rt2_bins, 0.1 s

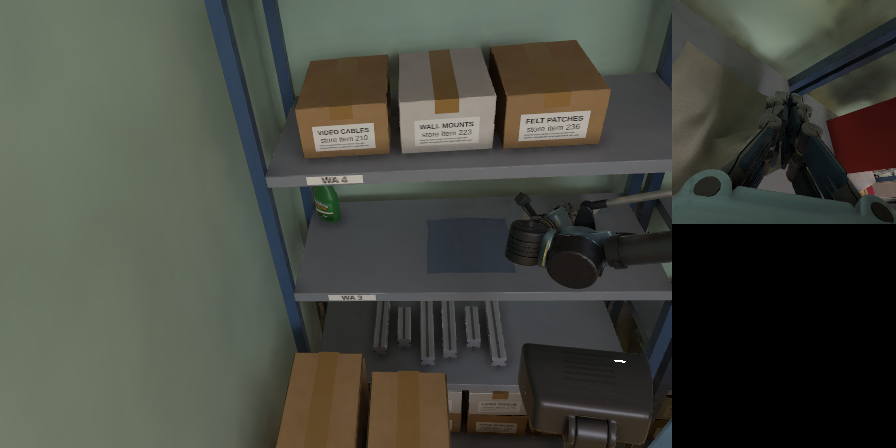R 312 569 123, 93 17 -31, 34 -70 63, 2. Camera -683 70 958, 43 66 -62, 77 -62 -12

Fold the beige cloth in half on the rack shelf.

0 121 139 124 121 127 136 255
